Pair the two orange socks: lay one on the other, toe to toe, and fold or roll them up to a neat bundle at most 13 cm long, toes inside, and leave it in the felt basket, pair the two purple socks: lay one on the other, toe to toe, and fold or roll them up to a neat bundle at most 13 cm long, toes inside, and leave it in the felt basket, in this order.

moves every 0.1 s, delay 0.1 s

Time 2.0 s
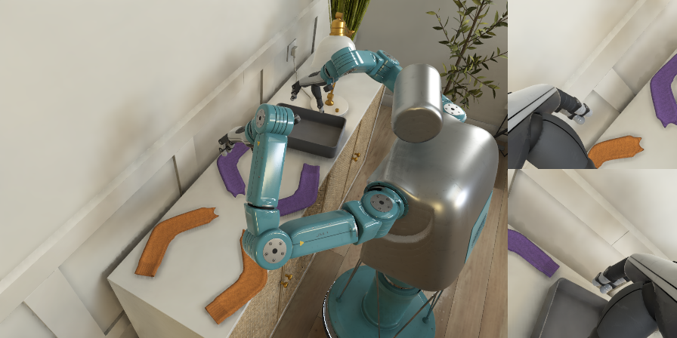C546 R546705531500600500423500563096t515488623i521606624m504606625e613688561 L492683438500600500577500436096t515512623i521394624m504394625e506689376

hold
B499505500
B495517500
B491532500
B488544500
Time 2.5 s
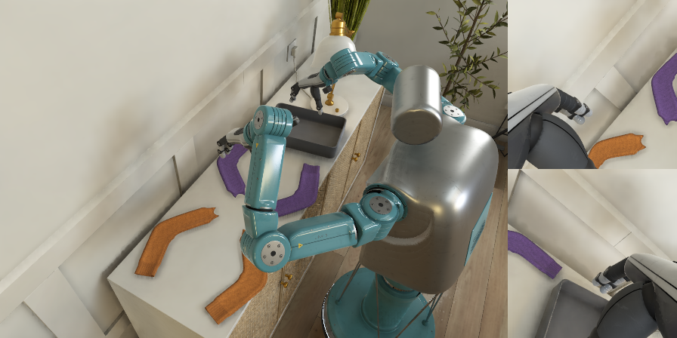C546 R544705527500600500423500563096t515488623i521606624m504606625e612688558 L490683435500600499577500436096t515512623i521394624m504394625e504689373

B486549500
B487547500
B490537500
B494522500
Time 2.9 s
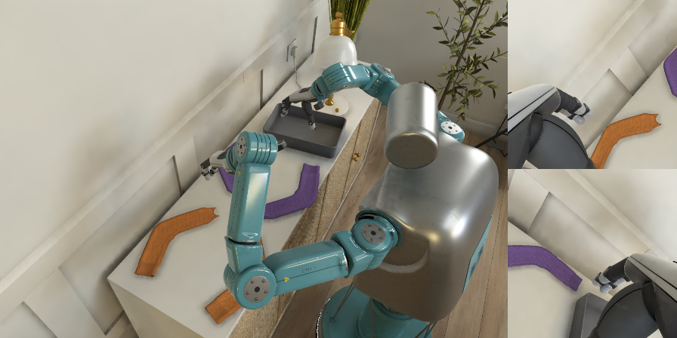C546 R535705506500600500423500563096t515488623i521606624m504606625e603688539 L481683414500600500577500436096t515512623i521394624m504394625e496689354

B498509502
B499510512
B498523528
B496538543
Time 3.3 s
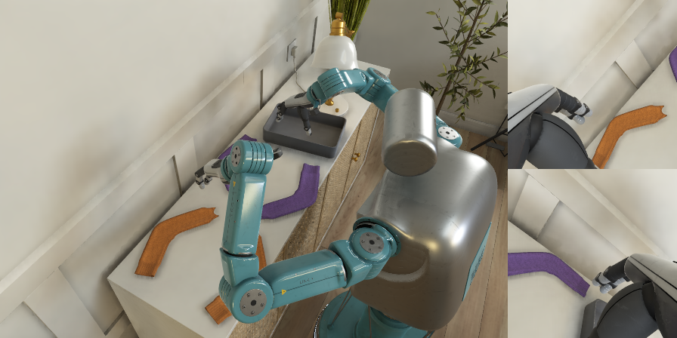C546 R530705500500600500421500562096t515488623i521606624m504606625e598688532 L479683406500600499579500438096t515512623i521394624m504394625e493689345

B495550554
B494556561
B493558563
B493555559
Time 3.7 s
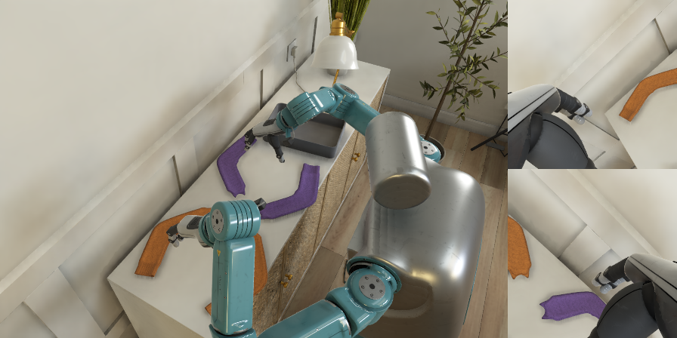C546 R503705463500600500412500547096t515488623i521606624m504606625e568688509 L469683362500600500588500453096t515512623i521394624m504394625e494689309

B494547551
B496536540
B498522525
hold
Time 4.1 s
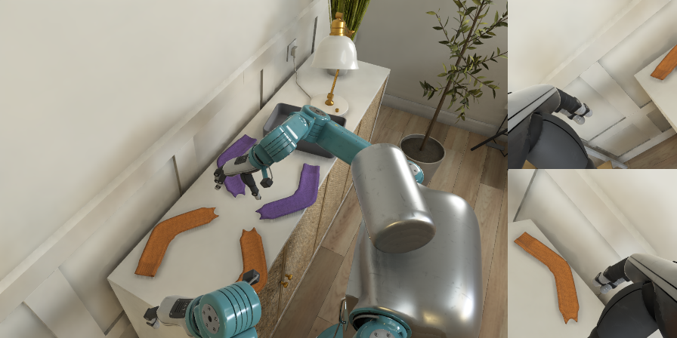C546 R487705428500600501406500534096t515488623i521606624m504606625e542688481 L467683323500600500594500466096t515512623i521394624m504394625e500689271

hold
hold
hold
hold
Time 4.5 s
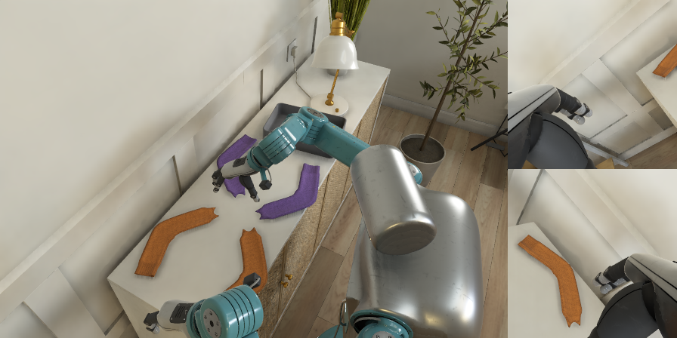C546 R486705428500600500406500534096t515488623i521606624m504606625e540688479 L467683323500600500594500466096t515512623i521394624m504394625e501689268

hold
hold
hold
R499501500 L499501501m500501500
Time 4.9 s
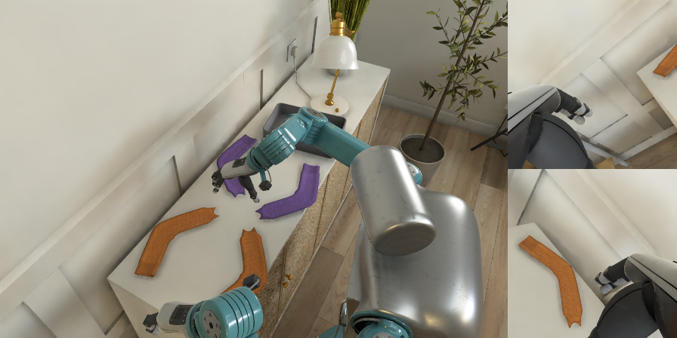C546 R486705427500600500406500533096t515488623i521606624m504606625e540688479 L467683322500600500594500466096t515512623i521394624m504394625e501689268

R497504502500501500500t500503501i500498501m500499500 L495507508500501500500t500497501i500502501e500500500
R494509505500502500500t500509503i500494502m500497501e503499503 L490514518500502500500t500490503i500506502m500503501e499499501
R490514507500504500500t500501500i500499500m500499500e504497505 L485521526500503500500t500499500i500501500m500501500e498500503
R487518508500505500500t500513503i500492502m500494500e505496505 L481526533500503500500t500488502i500508502m500506500e491503508
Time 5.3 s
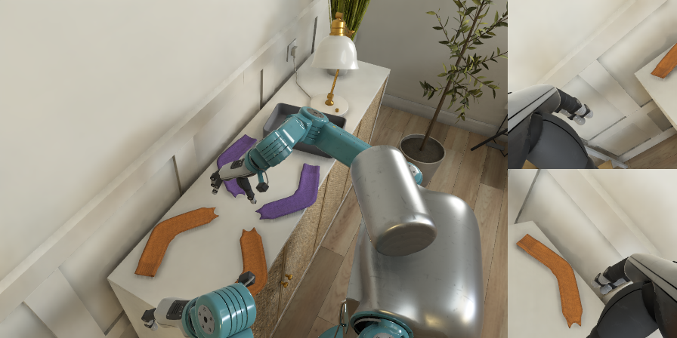C546 R484708429500600500406500535096t515493625i521602625m504605626e540688479 L464687327500600500594500465095t515507625i521398625m504396626e501689268

R486520509500505501500t500501500i500501500m500499500e504497504 L478530537500503501500t500500499i500499500m500501500e487506514
R486520510500505501500t500504500i500500499m500496500e504498504 L477531539501504501500t500497500i500500499m500504500e484511518
R486520510500505500500t500499499m500496500e501502502 L478531538501504501500m500504500
R485520509500505500500t500501499i500499499 L477531538501504500500t500496500i500501499
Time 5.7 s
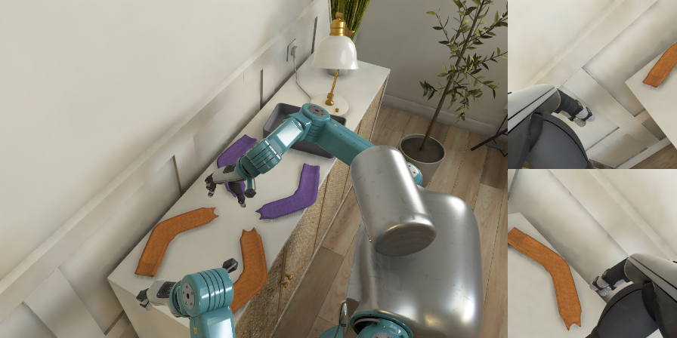C546 R479716433500600501409499542087t515497625i521597627m504601626e542686481 L455700343500600500592500460088t515504625i521403627m504399626e496691274

R485521509500504501500t500502500i500497499m500496500 L477532539500504500500i500503499m500504500
R486521510500504501500t500503500i500497498m500496500 L477531539500504501500t500496500i500503498m500505500
R486520510500505501500t500504500i500506498m500495500 L478531539501504501500t500496500i500494498
R486520509500505500500i500512498m500495500 L478532539501504501500i500488498m500505500
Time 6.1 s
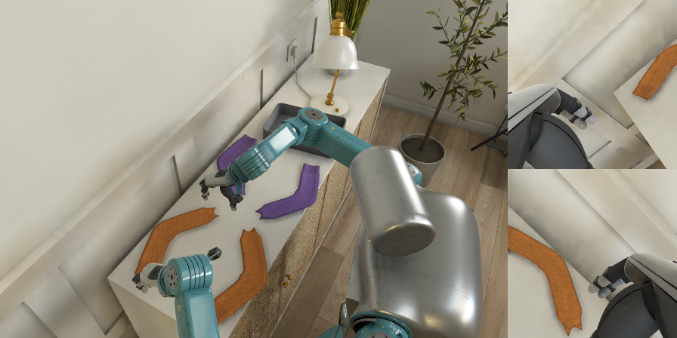C546 R473725437499600500412499548079t515500625i521592626m504596626e541690481 L446713359500600500589500455077t515499625i521408626m504405625e489697285

R486520509500505500500t500503500m500495500 L477532538500504501500t500496500m500505500
R486521511500505501500t500503500m500495500 L477531538500504501500m500505500
R485521510500505501500t500503500m500495500 L477531539501504501500t500497500m500505500
R485521509500505500500t500505500m500495500 L477531539501504501500t500497500m500505500e493509534
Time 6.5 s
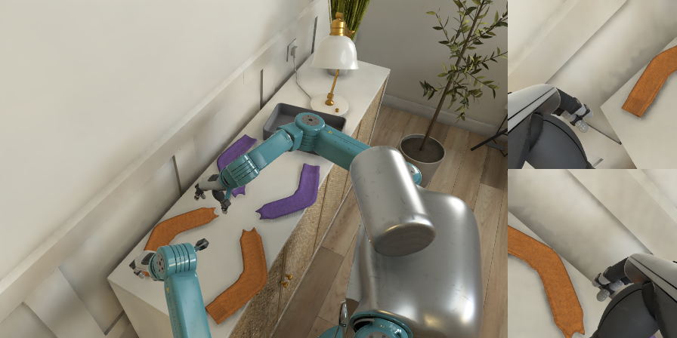C546 R467732441499600500416499554079t515503625i521604625m504590626e539694479 L438724374500600500587500450077t515495625i521396625m504410625e484703298

R486520509501505500500t500503500m500495500 L477532538501504501500t500497500m500505500
R486520510501505501500t500505500m500495500 L477530538501504501500t500494500m500505500
R486519509500505501500t500508500m500495500 L478530537500503501500t500497500m500505500
R487518508500505501500t500508500m500495500 L480528534500503501500t500497500m500505500
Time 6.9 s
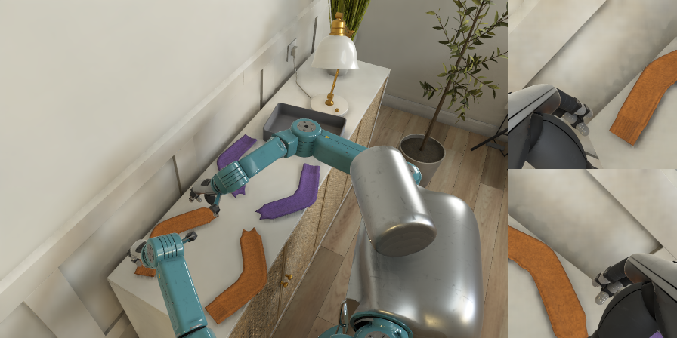C546 R461741445499600501420498560072t515507625i521604625m504584626e537698477 L429738390500600501584501445071t516492625i521396625m504416626e482707314

R490515507500504501500t500500499i500497501m500499500 L484522527501503501500t500497500m500504500
R493510505t500511499i500488503m500494499 L488515519501502501500
R497505503500501500500t500501500i500496501m500498500 L493508510
R499502501t500502500i500493499 L497503504500500501500t499498500
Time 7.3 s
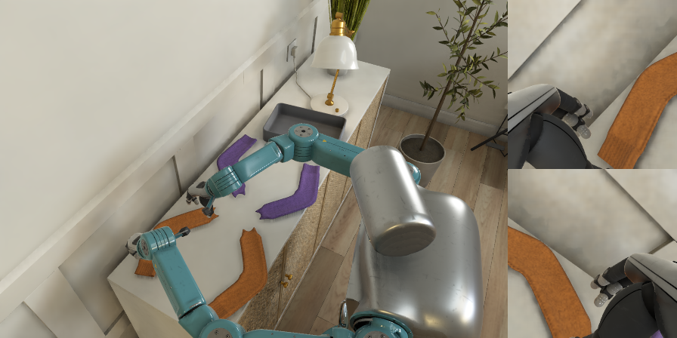C546 R456748448499600501424498564057t515516624i521597627m504578625e536701475 L422748403499600501581501442064t516488625i521396625m504421626e483709328

Ri500494498 Lt499498500
Ri500492499 Lt500498500
Ri500491500 Lt500499500i500502501m500502500
Ri500488500 Lt501487498i500511503m500506499
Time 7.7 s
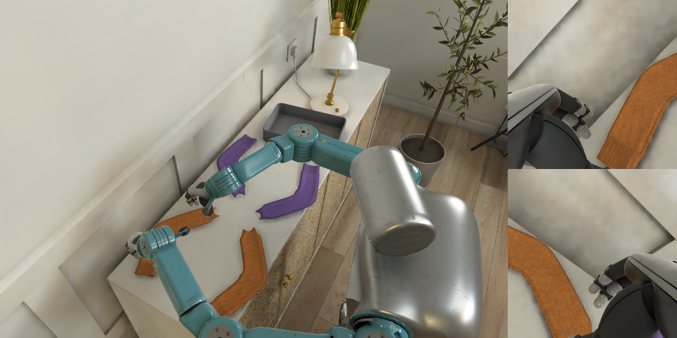C546 R456748448499600501424498565053t515516624i521590625m504578626e536701475 L421748403499600501581502442062t515486625i521396625m504421626e483709330

Rt500512499i500493500m500495499 Lt500499500i500505501m499500500
Rt502527494i500486499m500491498 Li500508500m500499500
Rt500498500i500498500m500501500 Li500507498m500497500
Ri500499500 Li500507499
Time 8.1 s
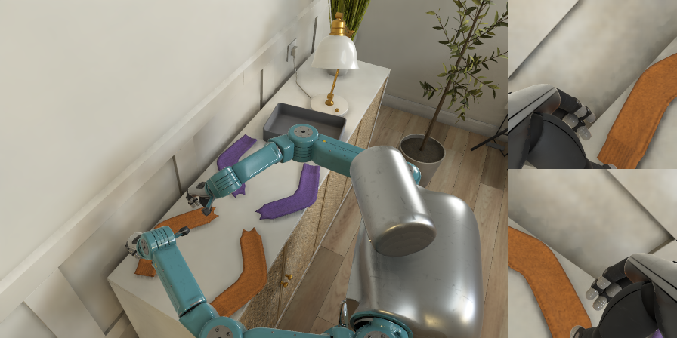C546 R456748448499600501424498565036t516526623i521579625m504574625e536701475 L421748403499600501581502442053t515482624i521404627m504423625e483709330

Li500509500
Rm500502500 Li500512500
Lt501489498i500506500m500504499
Lt500501500i500499500m500500501
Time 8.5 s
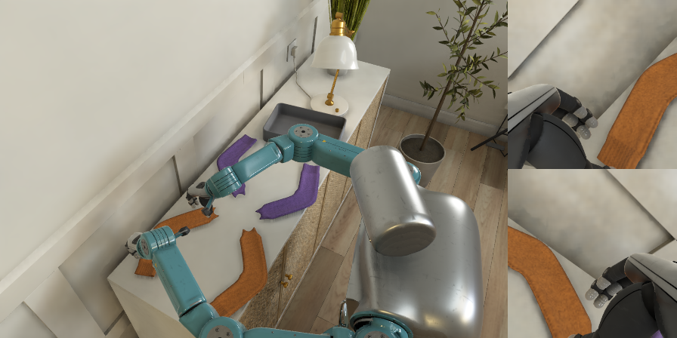C546 R456748448499600501424498565047t515516624i521578625m504578625e536701475 L421748403499600501581502442049t515484625i521418626m504422625e483709330

R500502500 L500502500t500502500i500501500m500499500
R501512500 L501511500i500504500
R501522501 L501521501t500502500
R501527501 L501527501
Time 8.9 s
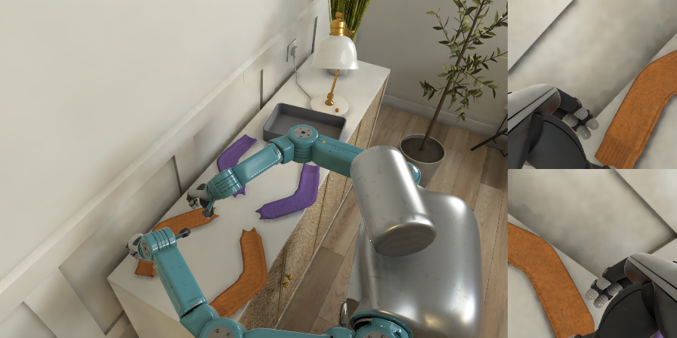C546 R457751448499600501424498565047t515516624i521578625m504578625e536702475 L421751403499600501581502442048t515484624i521420626m504422625e483710329

R501526501 L501526501
R501522501 L501523500
R500517500 L500517500
R499509500 L500509500
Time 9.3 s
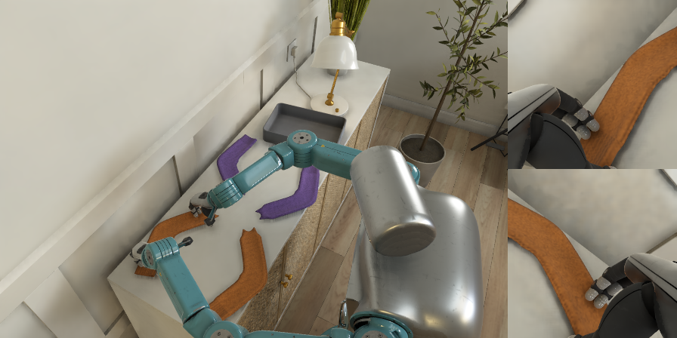C546 R457761449499600501424498565047t515516624i521578625m504578625e536708475 L422761403499600501581501442048t515484624i521422626m504422625e485716330

hold
hold
Rt500504500i501497500m500497500 Lt500497500i500504500m500503501
Rt500510500i501491500m500492500 Lt500491500i500509500m500508500
Rt500513500i500488500m500489500 Lt500488500i500512500m500512500
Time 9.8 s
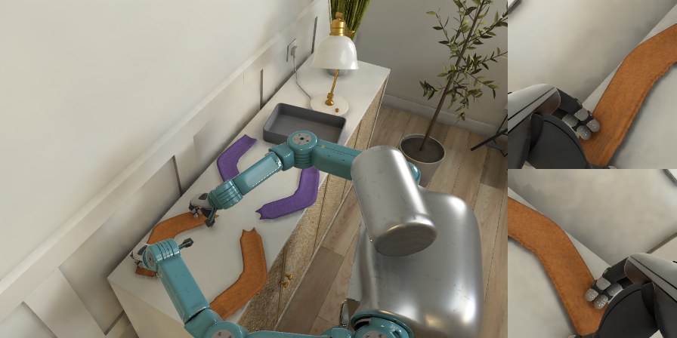C546 R457761449498600501424498565047t515516624i521577625m504577625e536708474 L422762403498600501581502442047t515484624i521422626m504422625e485716330

Rt500512500i500488500m500489500 Lt500489500i500513500m500512500
Rt500510500i500495500m500494500 Lt500490500i500507500m500505500
R501505500t500504500i500495500m500496500 Lt500496500i500506500m500505500
Rt500504500i500495500m500496500 Lt500496500i500507500m500505500
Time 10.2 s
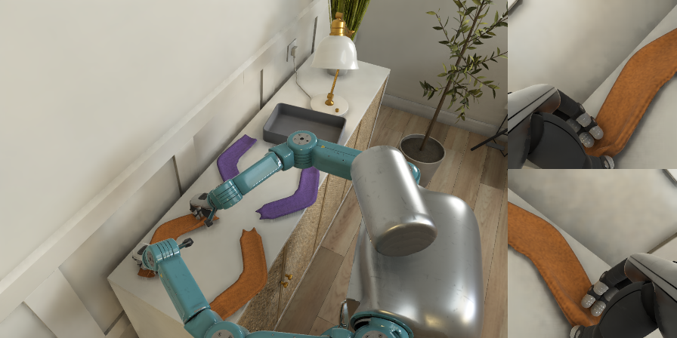C546 R457761448498600501424498565023t515527625i521566625m504565625e536708474 L422762403498600501581502442021t515471625i521435626m504435625e485716330

Rt500505500i500495500 Lt500496500
Ri500494500m500496501 Lt500496500i500508499m500505500
Rt500506500i500494500m500496501 Lt500495500i500508499m500505500
Rt500507499i500494500m500495500 Lt500495500m500505500
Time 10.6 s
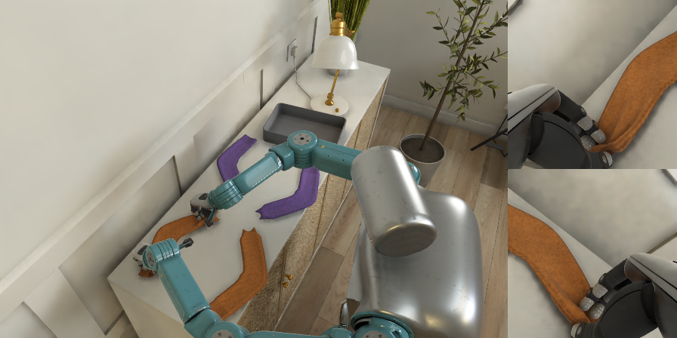C546 R457761448498600501424498565015t515530625i521560626m504561625e536708475 L422761403498600501581502442011t515467625i521442626m504440625e485717330

Rt500507500i500494500m500494500 Lt500495500i500506500m500505500
Rt500506500i500493500m500495500 Lt500494500i500505500m500505500
Rt500505500i500493499m500495500 Lt500494499i500506499m500505500
Rt500506500m500495500 Lt500493500i500506499m500505500
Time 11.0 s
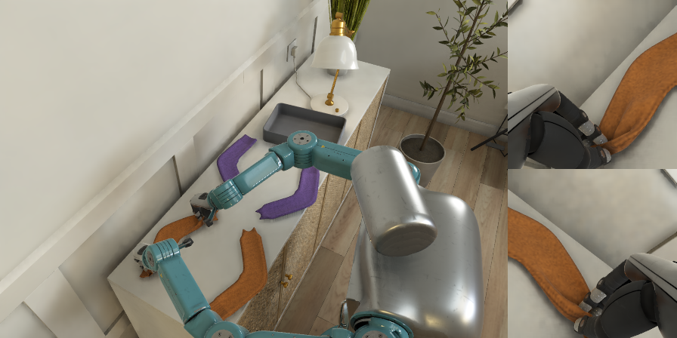C546 R456761449497600501424497565003t515537625i521555626m504555626e536708475 L422761403498600501581502442002t515463625i521447626m504446625e485716330

R502504499t500508499i500498499m500494500 L501503499t500494499i500503499m500506499
R504496498500499499500t500506499 L505494498t500497499m500506499
R508485496500498499500t501510497i499493498m500497499 L509484495t501481493i499512495m500506497e496491487
R511471494499498499500t503524490i498483493m500492495 L512471493t503467485i498521490m501510494
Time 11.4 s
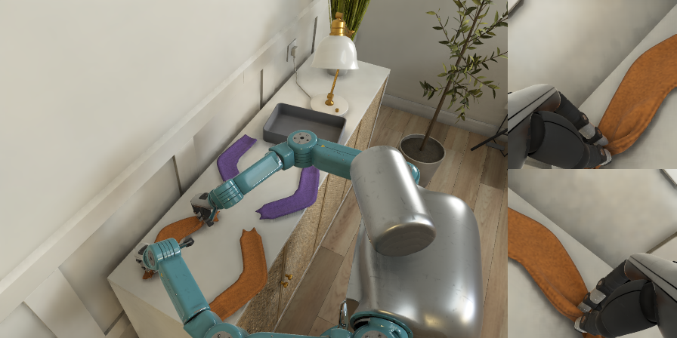C546 R458760448498600501423498564000t515539626i522554626m504551627e537708475 L423760403499600501581502442000t515464626i521450626m504450626e485716329

R513463493499497499500t505537481i497474487m501488492 L515463492500501499500t505456477i497527486m501512492
R513462494499497499500t505541477i496472485m501486491 L516461492
R512463494500497499500 L516463492499500499500
R510469495500498499500 L513469492499500499500
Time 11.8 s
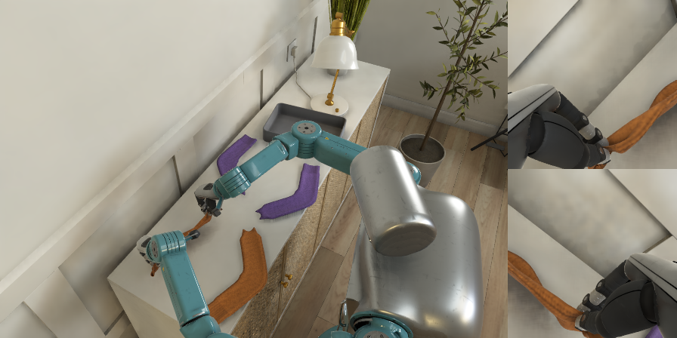C546 R462747446499600500421499561000t516540625i522552626m507551626e538701478 L428747400499600501581501441000t515462626i521451625m505451625e483711322

R508477496 L510478494
R504488498 L505488497
R502497499500499499500
R500501500
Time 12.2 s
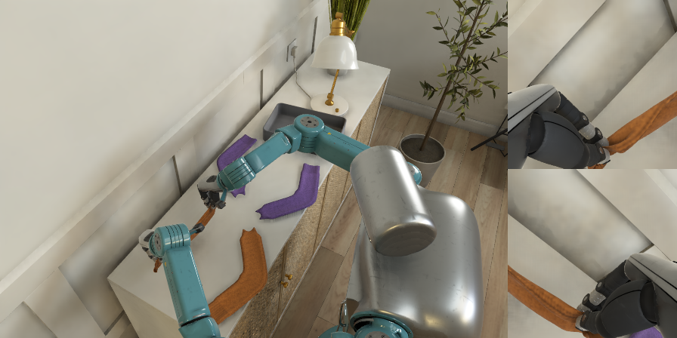C546 R466737444499600500420499560000t515540625i522552626m505551626e539696479 L433737397500600500581501441000t515462626i521451625m505451625e482707318

hold
hold
hold
hold
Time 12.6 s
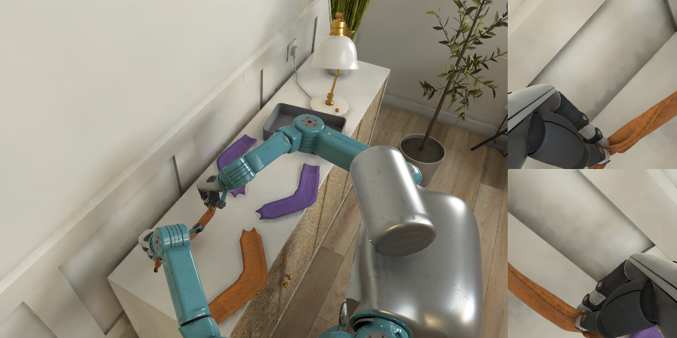C546 R466737444500600500419500559000t515540625i522552626m505551626e539696479 L433737397500600500581500441000t515462626i521451625m505451625e482707319

R500500500
hold
hold
hold
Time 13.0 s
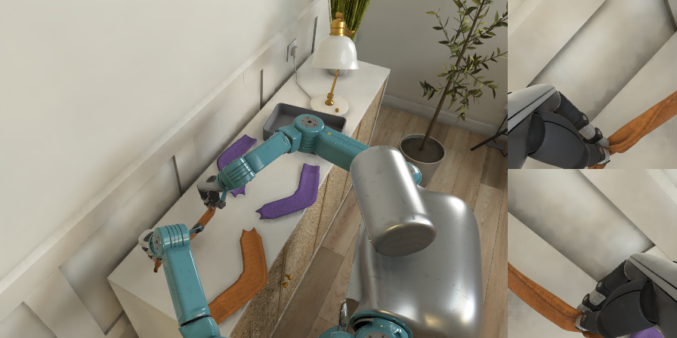C546 R466737444500600500419500559000t515540625i522552626m505551626e539696479 L433737397500600500581500441000t515462626i521451625m505451625e482707319

hold
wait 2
B497500500
B486500500
B472500500
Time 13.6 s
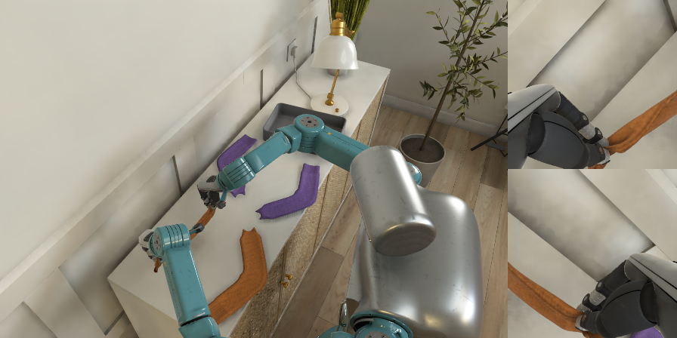C546 R466737444500600500419500559000t515540625i522552626m505551626e540696479 L433737397500600500581500441000t515462626i521451625m505451625e482707318

B464500500
B467500500
R499501500 B481500500
hold
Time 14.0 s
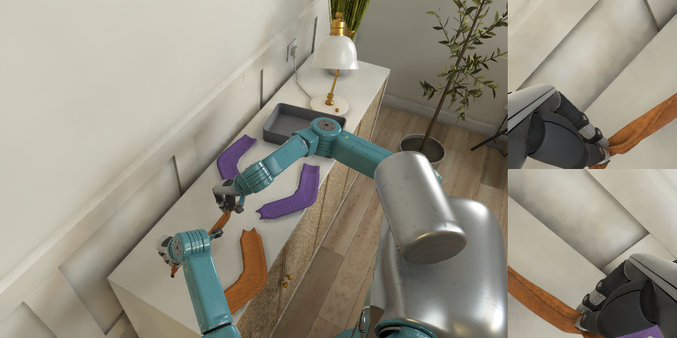C546 R479736439500600500419500559000t515540625i522552626m505551626e552696475 L446736393500600500581500441000t515462626i521451625m505451625e495707314

hold
hold
hold
hold
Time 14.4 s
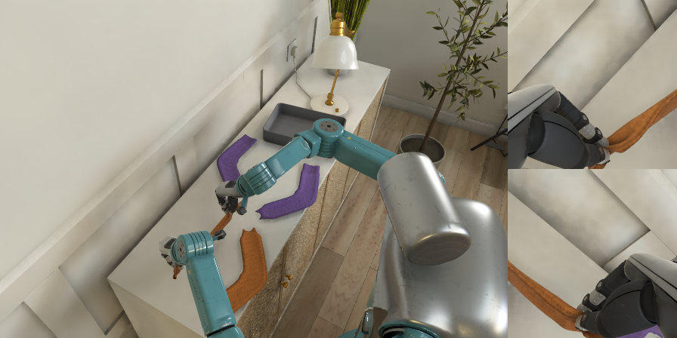C546 R480737439500600500419500559000t515540625i522552626m505551626e553696474 L446737392500600500581500441000t515462626i521451625m505451625e496707314

hold
hold
hold
hold
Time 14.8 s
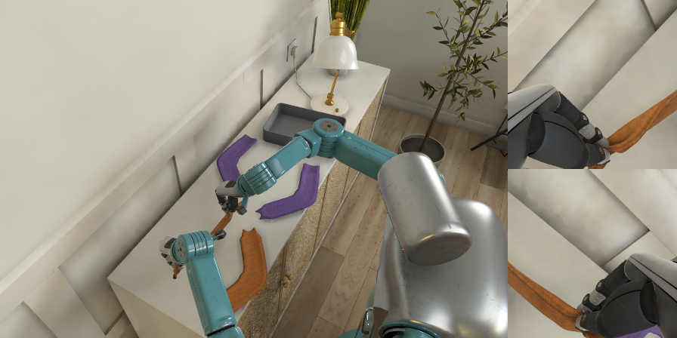C546 R480737439500600500419500559000t515540625i522552626m505551626e553696474 L447737392500600500581500441000t515462626i521451625m505451625e496707314

hold
hold
hold
hold
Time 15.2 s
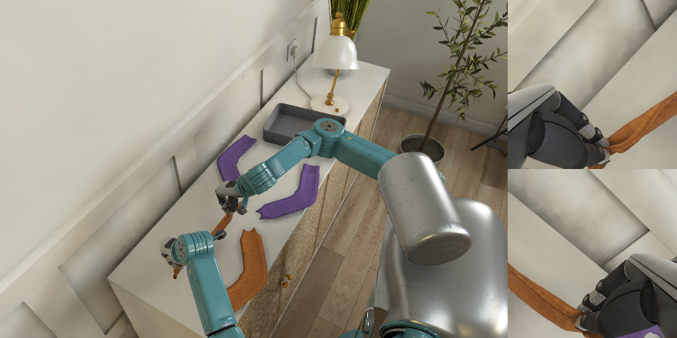C546 R480737439500600500419500559000t515540625i522552626m505551626e553696474 L447737392500600500581500441000t515462626i521451625m505451625e496707314

hold
hold
hold
hold
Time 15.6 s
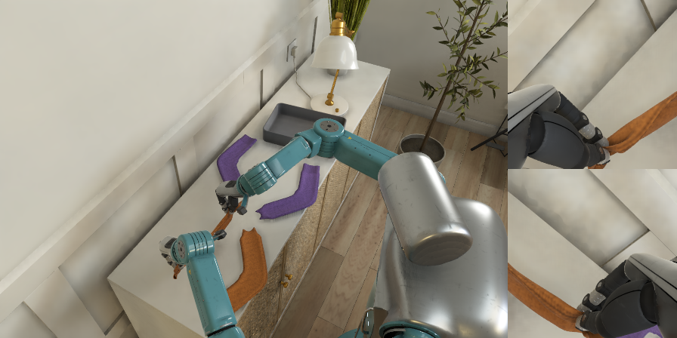C546 R480737439500600500419500559000t515540625i522552626m505551626e553696474 L447737392500600500581500441000t514462626i521451625m505451625e496707314

R508500496500498500500 L510500494
R517500491500496500500 L522500487
R525500486500494500500 L533500480
R530500483500492500500 L540500476
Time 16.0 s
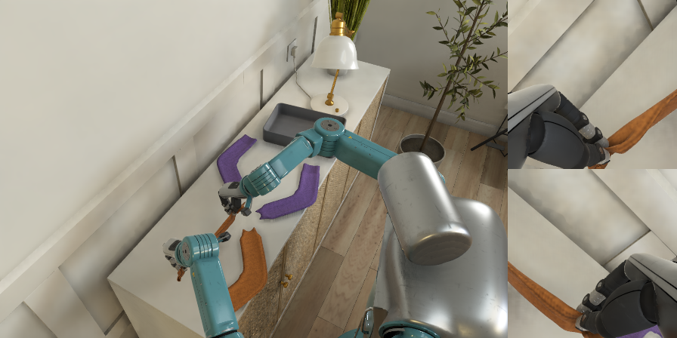C546 R483737437500600500418500557000t515540625i522552626m505551626e554696476 L451737390500600500581500441000t514462626i521451625m505451625e496708309

R534501481500491500500 L544501474
R535500480500491499500 L545501473e508502466
R534500481500491499500 L545501473e509500467
R534500481499491499500 L545501473e510500470
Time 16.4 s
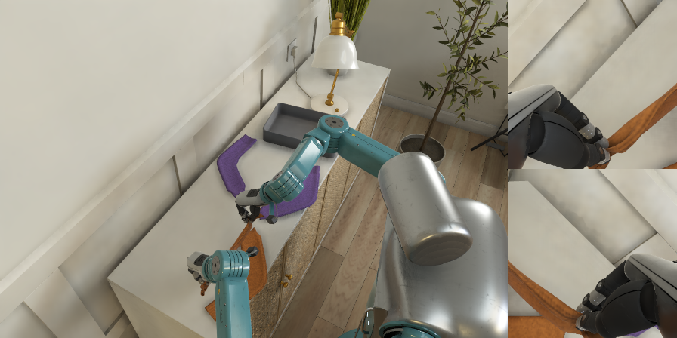C546 R497737429499600501411499546000t515540625i522552626m505551626e558696479 L468737379499600501581501441000t514462626i521451625m505451625e499710295

R534501481499491499500 L545501474e510500472
R531503482499492498500 L542503475499500498500
R517512488498494495500 L527512482496500494500
R500522496497496490500 L508522491494500491500
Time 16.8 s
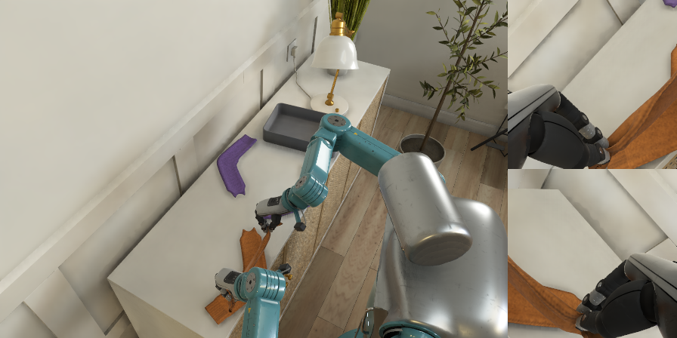C546 R511738421500600500406500535000t515541625i522552626m505551625e560696481 L487738368499600500581501441000t514462626i521451625m505451625e503710282

R485528504496498488500 L490528501492499489500
R477528508496500488500 L479528508492499489500
R474526510496501489500 L474526510493499490500
R475524510497501490500 L475524510494500491500
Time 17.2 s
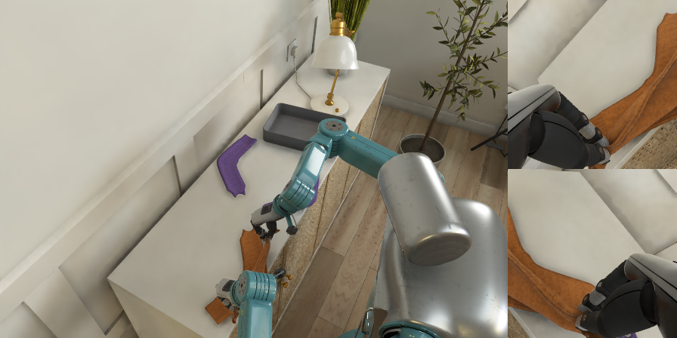C546 R508746421513599495406514531000t515541625i522552626m505551625e559702480 L487747366511599491581486442000t514462626i521451625m505451625e502713286

R479520508497501491500 L479520508495500493500
R483515506498501494500t505539478i496473486m500487493 L484515507496500495500t506458478
R490508504499501497500t503527487i497483492m500495496 L491508504498499497500t504471486i498515493m499504496
Rt501502496i499504498m499510499 Lt502496496i500494499m499489499
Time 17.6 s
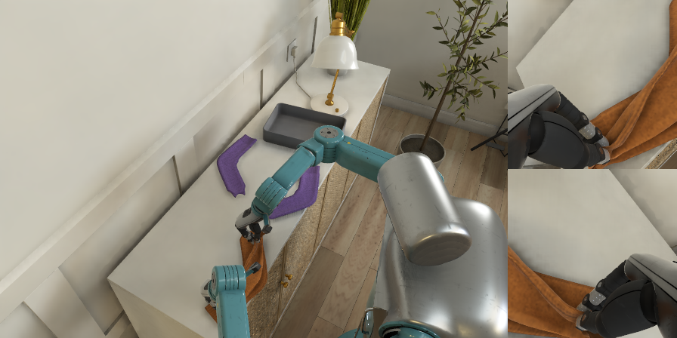C546 R498756425529595490410530531000t515541625i522552626m505551625e556705477 L477756370525595482578470445000t514462626i521451625m505451625e500716295

Rt499483500i500518500m498519501 Lt501514499i500480501m499484500
Rt500479500i499520500m499517500 Lt501519499i499478500m500479500
Rt500478501i498519500m499515501 L499500500t500520501i499479500m500484501
Rt500491500i499508500m500506500 Lt500509500i500492499m500492500
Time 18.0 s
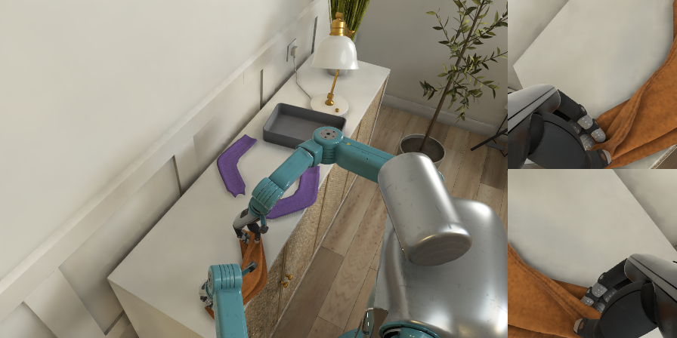C546 R498757425529595490410531532012t515535624i522561625m505563626e556706477 L476757370526595482578469445011t515466624i521440626m504439625e500716295

Rt500498500i499501500 L500500500t500502500
hold
Rt500501500 Li500501500
R499501500500500501500t500501500m500499500 L499500500501500501500t500499500m500501500
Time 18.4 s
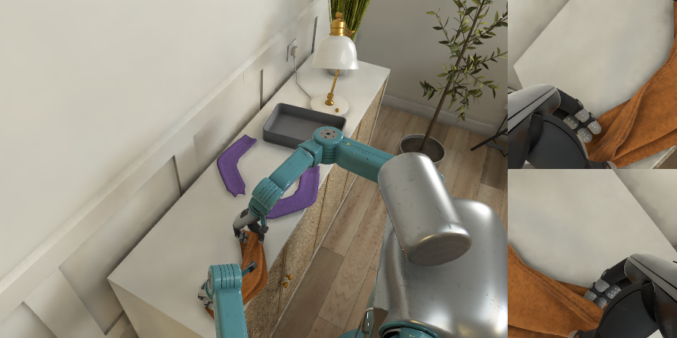C546 R498757425529595490410531532037t515521625i521572626m504573626e556706477 L476757370526595482578469445037t515479624i521427625m504427625e500716295

R492502503502500507500t500501500 L491502503504500506500t500495500i500501500
R484503506504500512500t500503500i500496500m500496500 L483503506507500511500t500498500
R478502509504500512500t500505499i500496499m500498499 L479503508507500511500t500496500i500504500m500504500
R476499509503500510500t501514497i500489497m500495498 L477499508506500509500t500497500
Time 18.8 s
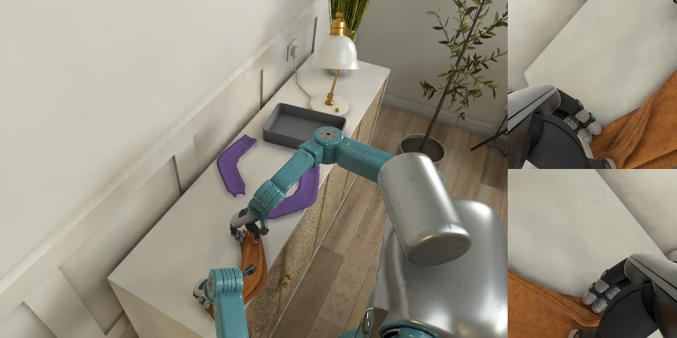C546 R493758427518598493408520533033t515523624i521570626m504570626e556706477 L471758372516598489580481444033t516476624i521428625m504428625e500717294

R478491508503500508500t500504500i500497500m500496500 L478491508505500507500i500504500m500504500e499495502
R483482507503500508500t500506499i500496499m500497499 L483482508505500507500i500501500m500500501
R498474506503501509500t501516495i499489497m500493498 L498474508505502507500t501487497i500508498m500504499
R512472508503503509500t500501500i500499500m500499500 L514473512505506507500t499502500i500499500m500498500
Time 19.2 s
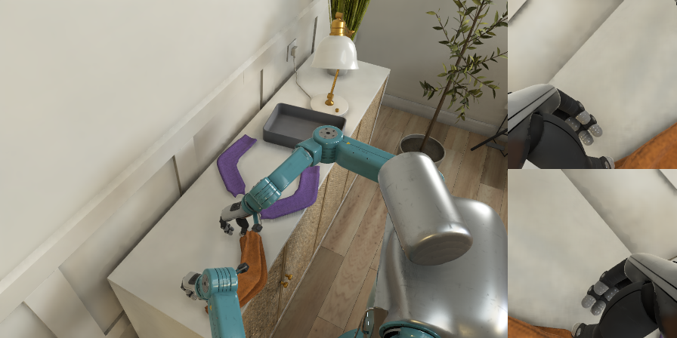C546 R484753430507600498406507533019t516531623i521564624m504566624e556704476 L463753376505600496582493443026t516473624i521432625m504432625e500716294

R518477516502504505500t501508498i500494499m500496500 L522482525503512505500i500497501
R519487525501506501500t499488504i501508503m500503502 L524493540501517502500t499509502m500496501
R518493531500507500500 L525499548500519499500t500507501i500495501m500496501
R518494532500507500500 L525499549500519499500t500504500i500497500m500498500
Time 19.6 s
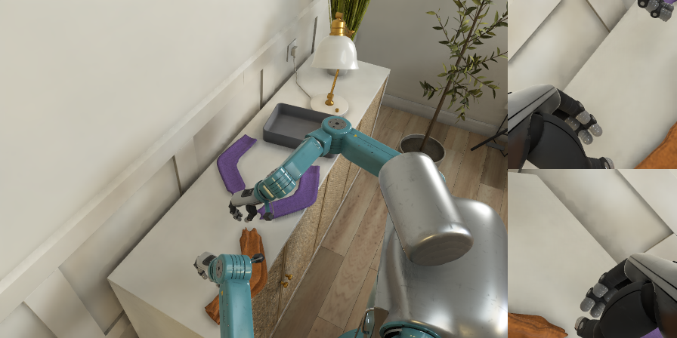C546 R492745438500600500408500540013t516534623i521561625m504564625e562701483 L472747389500600500569500428030t515475624i521431626m504430625e499715298

R518492531500507500500i500503500 L525498548500520500500t500506500i500495500m500495500e495497536
R518493531500507499500t500499500 L525499548500520500500t500501500i500499500m500499500e497496537
R518493531500507499500 L524499548500520500500t500506500i500495500m500494500e500497539
R518493531500507500500 L525499548500519500500t500502500i500498500m500498500e503498541
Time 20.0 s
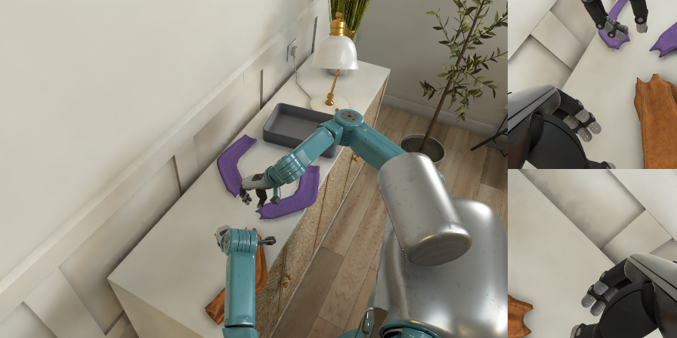C546 R499742451500600500413500549023t515528625i521566625m504566625e572699491 L483746409500600499546499411038t515480624i521427626m504426625e497714314

R518493530500507500500 L525499547500519500500t500507500i500493500m500494500e505497541
R517493529500507499500 L523499544500518500500t500501500i500499500m500499500
R513494523500505499500 L518499536501515500500t500505500i500495500m500495500
R510496517500504500500 L513499526501511500500
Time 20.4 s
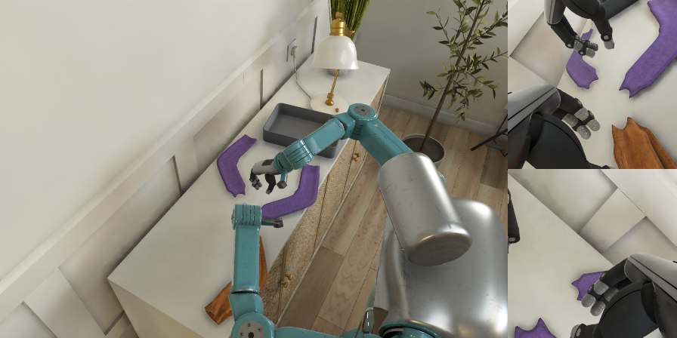C546 R506739462500600500418500557023t515528625i521566625m504566625e583698496 L492746426500600498523498403048t515484625i521422626m504422625e500713332

R505498509 L507500513
hold
L500500500
hold
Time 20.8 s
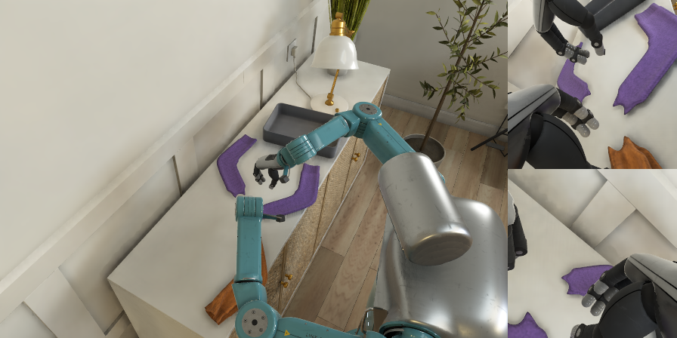C546 R509738467500600500420500560023t515528625i521566625m504566625e587698498 L496746433500600499513499401054t515487624i521419626m504418625e502712339

hold
L501511500
L502523499
L503530499
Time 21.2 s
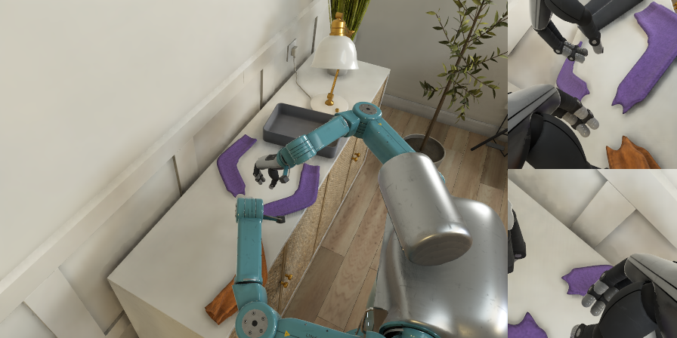C546 R509738467500600500420500560023t515528625i521566625m504566625e587698498 L496749433500600499513499401054t515487624i521419626m504418625e502713339

L503530499500501500500
L502526499
L501519499500500500500t501496500i500503500m500503500
L501510497t501494500i500505500m500505500
